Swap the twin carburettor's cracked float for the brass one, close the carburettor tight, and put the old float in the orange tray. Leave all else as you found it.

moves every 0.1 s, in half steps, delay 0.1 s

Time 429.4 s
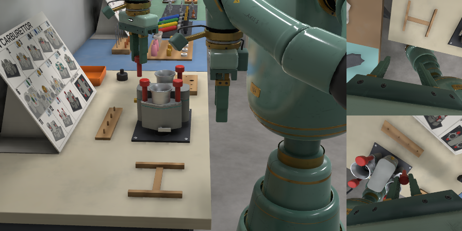C524 R475588551500600500427500568023e489512618 L520583452500600499505501600072e562547396

R524502499500476500500e502484496
R519502498500480500500e503470490
R513506500500486500500e502472486
R508512501500492500500
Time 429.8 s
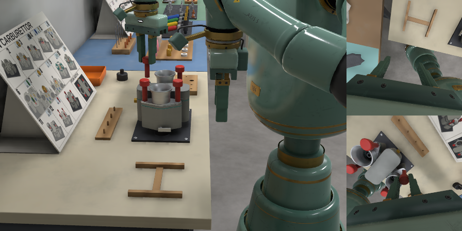C524 R480589551500600500416500554023e490507617 L520583452500600499505501600072e562547396

R503508500
hold
hold
hold
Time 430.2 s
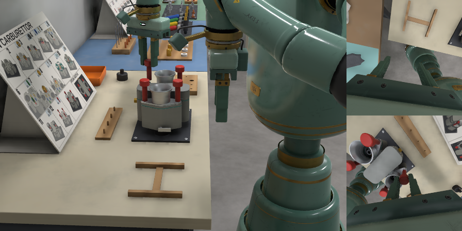C524 R480591551500600500415500553023e490508617 L520583452500600499505501600072e562547396

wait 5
R503500500
R503502500
R503506500
R503508500
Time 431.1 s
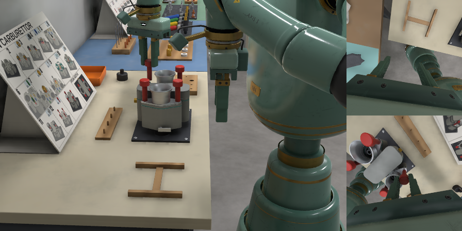C524 R480591551500600500415500553023e489508616 L520583452500600499505501600072e562547396

R500508500
R498508501
R498508501
R500506500
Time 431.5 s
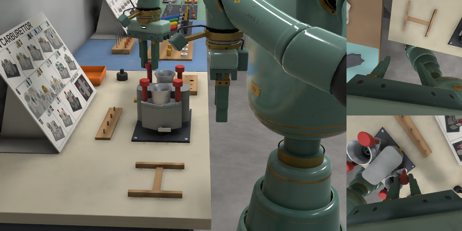C524 R480593551500600500415500553023e489509616 L520583452500600499505501600072e562547396

hold
hold
R502502499500514500500e500494497
R502502499500532500500
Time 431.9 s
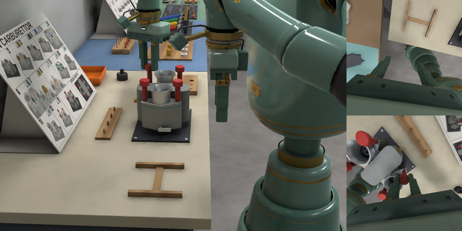C524 R480594551500600500416500554023e489509616 L520583452500600499506501600072e562547396

R502502499500550500500
R502502499500566500500
R502502499500586500500
R500502500500600500500
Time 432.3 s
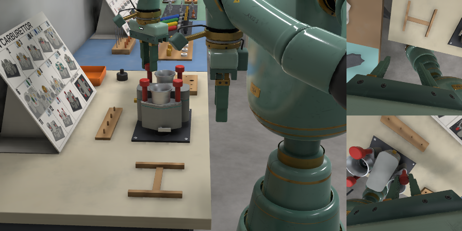C524 R480594551500600500445500584023e489510617 L520583452500600499506501600072e562547396

R500502500500608500500
R500502500500610500500
R500502500500608500500
R500500500500608500500
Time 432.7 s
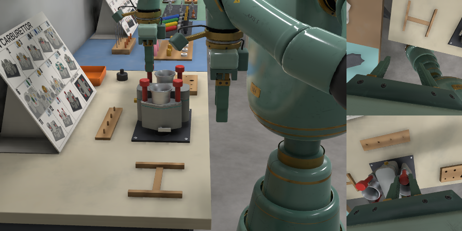C524 R481594551500600500522500598023e489514618 L520583452500600499505501600072e562547396

R501500502500608500500
R501502502500608500500
R501502502500608500500
R501502502500608500500
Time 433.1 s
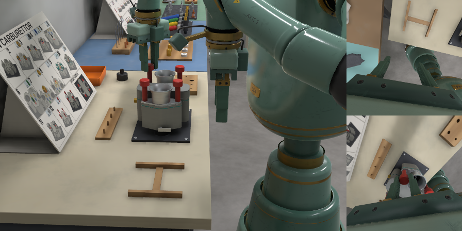C524 R480594550500600500591500542023e488519620 L520583452500600499505501600072e562547396

R501502502500608500500
R501502502500608500500
R501502502500608500500
R502502503500608500500
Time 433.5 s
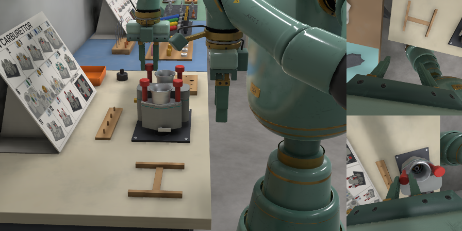C524 R480594550500600500593500463023e488523621 L520583452500600499505501600072e562547396

R502500503500606500500
R504500502500606500500
R504500502500608500500
R504500502500608500500e502516503
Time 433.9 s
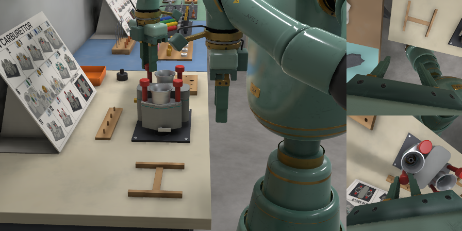C524 R480594550500600500546500411023e489528622 L520583452500600499505501600072e562547396

R504500502500608500500
R504502502500608500500
R503500500499608498500
R503500500499606498500
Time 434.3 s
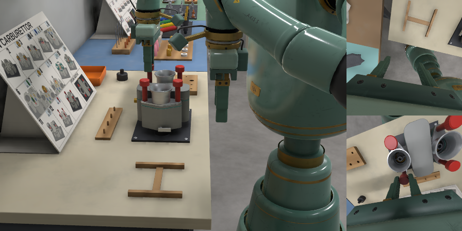C524 R480594550499600500467500406023e489532622 L520584452500600499505501600072e562547396

R503500500500606500500
R503500500500608500500
R503500500499608498500
R503500500499608498500
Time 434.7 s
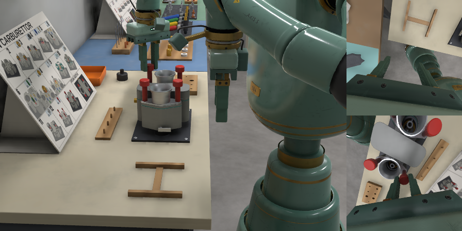C524 R480594551500600501409500459023e490538622 L520583452500600499506501600072e562547396

R503500500500606500500
R502502499500604500500
R502502499500592500500e502518499
R502502499498576501500e506530498
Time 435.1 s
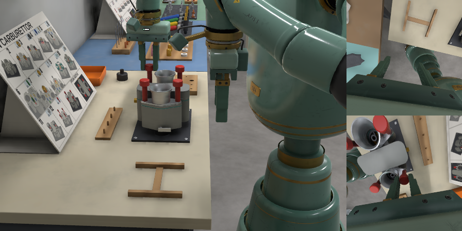C524 R480594551500600501410500543023e491543622 L520583452500600499505501600072e562547396

R502500499498558501500e512556493
R502500499500540500500e514564489
R502500499499522498500
hold
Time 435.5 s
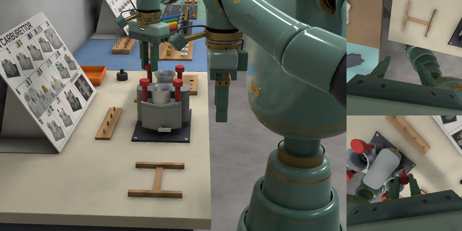C524 R480594551500600501427499569023e493553620 L520583452500600499505501600072e562547396

hold
R502500499500498500514
R502498499500494500513
R500498500497476500500
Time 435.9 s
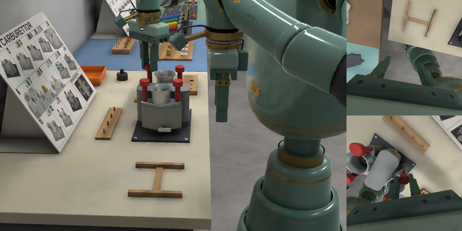C524 R480594551500600501428499569037e493553620 L520583452500600499505501600072e562547396

R500498500497454500500
R500498500500426500500
R500498500500404500500
R500498500500396500500
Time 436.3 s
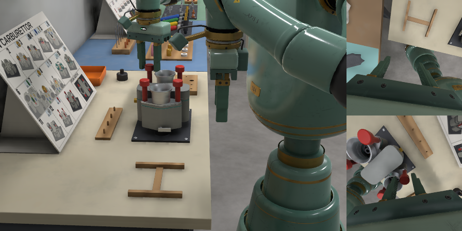C524 R480594551500600500405500532036e492549621 L520583452500600499505501600072e562547396

R501498502500394500500
R501500502500392500500
R500500500500392500500
R500498500500394500500
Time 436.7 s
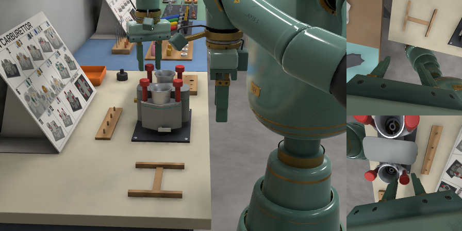C524 R480594551500600500411500454036e491543622 L520583452500600499505501600072e562547396

R500498500500394500500
R503498500500392500500
R503498500500392500500
R500500500500394500500
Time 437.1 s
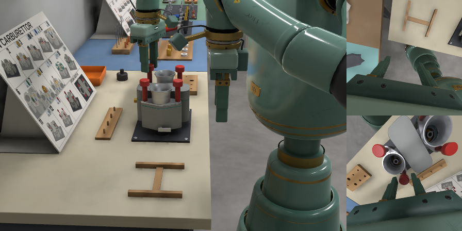C524 R480594550500600500473500404036e490537622 L520583452500600499505501600072e562547396

R500500500500394500500
R500500500500392500500
R500498500499392498500
R501498502499394498500
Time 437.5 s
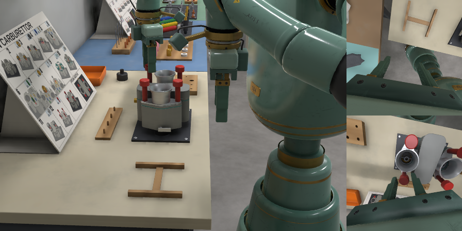C524 R480594550500600500551501414036e489532622 L520583452500600499505501600072e562547396

R501500502498394501500
R503500500498394501500
R500498500500392500500
R500498500500392500500
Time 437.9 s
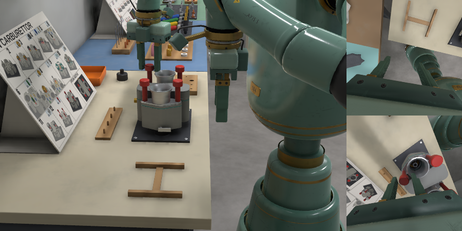C524 R481594551500600500597500478036e489527622 L520583452500600499505501600072e562547396

R500500500500394500500
R500500500500394500500
R500498500500392500500
R500498500500392500500
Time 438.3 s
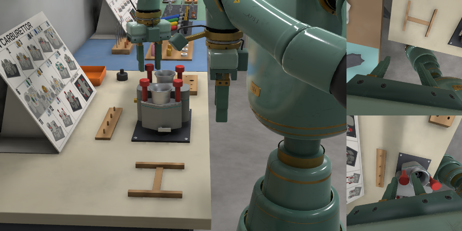C524 R480594551500600500583500555036e489522621 L520583452500600499505501600072e562547396

R500498500500394500500
R501500502500394500500
R503500500500392500500
R502498499500392500500
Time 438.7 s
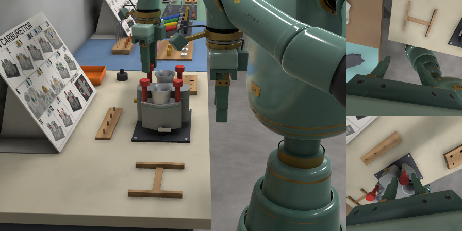C524 R480594551500600500507500600036e489518620 L520583452500600499505501600072e562547396

R500498500500394500500
R501498502500394500500
R501498502500396500500
R501500502501416502500
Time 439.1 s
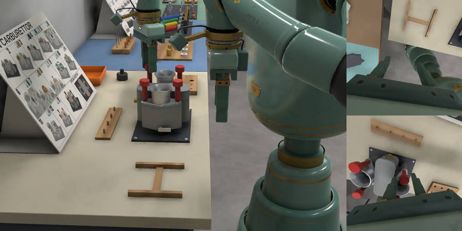C524 R480594551500600500440501580036e489515619 L520583452500600499505501600072e562547396

R500500500501440502500e500482490
R500498500500468500500
R500498500500490500500
hold
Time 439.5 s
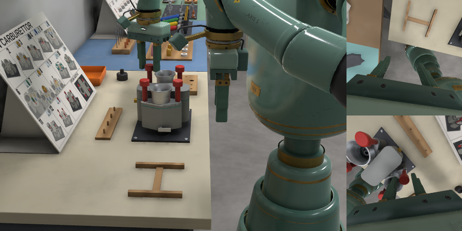C524 R480594551500600500415500552036e489512618 L520583452500600499505501600072e562547396

R500500500500500500493
hold
R500498500500500500493
hold
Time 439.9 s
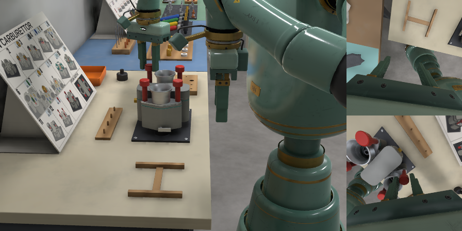C524 R480594551500600500415500552024e489512618 L520583452500600499505501600072e562547396

R501498502500500500493
hold
hold
hold
R500498500500522500500
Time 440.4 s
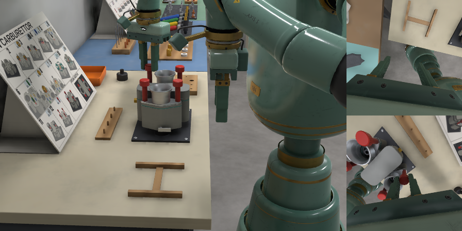C524 R480594551500600500415500552023e489512618 L520583452500600499505501600072e562547396

R500498500500550500500
R500498500500576500500
R500498500500596500500
R500498500500606500500
